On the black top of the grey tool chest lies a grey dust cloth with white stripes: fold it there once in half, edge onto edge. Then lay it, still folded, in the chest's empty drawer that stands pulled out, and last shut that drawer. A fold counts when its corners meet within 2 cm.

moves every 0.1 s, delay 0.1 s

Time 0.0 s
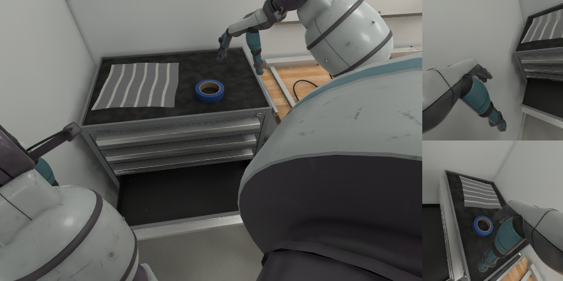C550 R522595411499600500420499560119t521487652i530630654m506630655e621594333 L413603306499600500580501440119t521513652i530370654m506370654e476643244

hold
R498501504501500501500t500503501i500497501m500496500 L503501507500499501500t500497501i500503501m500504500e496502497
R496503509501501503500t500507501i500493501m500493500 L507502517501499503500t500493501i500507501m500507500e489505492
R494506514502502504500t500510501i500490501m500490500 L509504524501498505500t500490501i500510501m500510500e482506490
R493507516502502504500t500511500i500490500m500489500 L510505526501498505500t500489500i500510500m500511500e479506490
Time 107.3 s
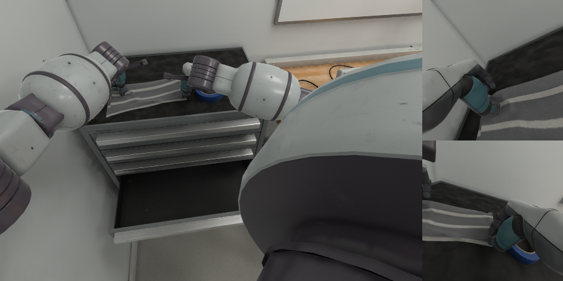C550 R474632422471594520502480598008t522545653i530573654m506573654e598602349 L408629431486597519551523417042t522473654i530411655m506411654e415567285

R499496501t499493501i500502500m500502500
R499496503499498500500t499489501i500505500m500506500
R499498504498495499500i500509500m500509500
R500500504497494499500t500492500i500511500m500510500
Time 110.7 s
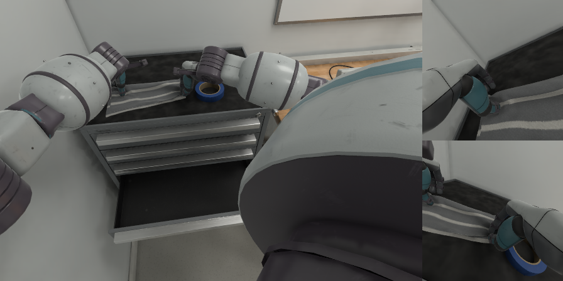C550 R473632424469595509484486598000t522551650i529571653m506571651e603594351 L408629431486597519551524418042t521473653i530411655m506411654e415567285

Rt500495502i500502501m500503503
Rt500495502i500502501
hold
hold
R498504503500499499500t499496501 L499505501
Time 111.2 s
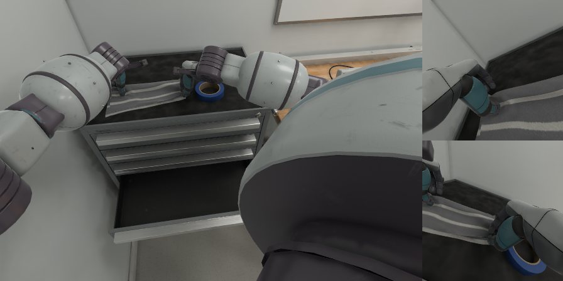C550 R473632424469595509484486598005t522547652i530574654m506571653e603594351 L408630431486597519551524418042t521473653i530411655m506411654e415567285

R498504506500498498500t499487502i500509502m499512503 L499505502501500501500
R497504507500497497500t499471502i500525502m499526503 L499505503501500502500
R498504507500498497500t499463501i500530501m500529501 L499505504
R498505507500498497500t499463500i500527499m500528499 L499505504501500501500
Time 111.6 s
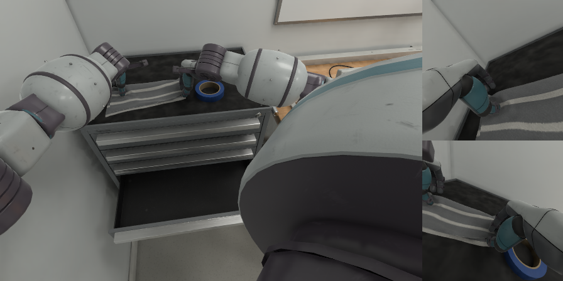C550 R473632426471595509482486597023t522540653i530583656m505583655e602592353 L408629431485597520551525418043t521475653i530411655m506411654e415567285

R497507506500497497500t498466498 L499505504502500501500
R497508506499497497500t497471497 L499505504t501501500
R497508507498497497500t497475497 L499505505502500501500t501500500
R497508508498498497500t498480497 L499505507503500502500
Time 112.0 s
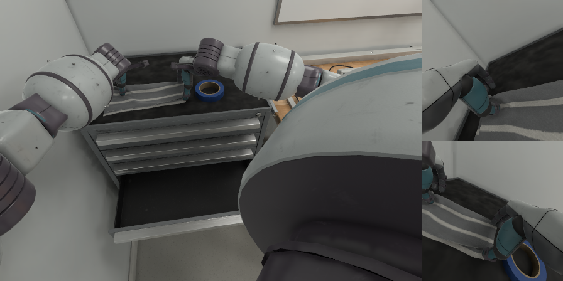C550 R472631429475597507478487597081t524508653i530610655m505610655e600589357 L408629432484597521551526418044t520476653i530411655m506411654e416567286

R497508509499498497500t497492500i500501500 L500504507503500502500t501500501
R496506509500497497500t497511502i500496500m500497500 L500504507504500501500t502500501
R496505509500497497500t497525502i500490500m500494499 L499504507504501500500t502500501
R496505510500497497500t498536501i500484500m501491499 L498504507505501500500
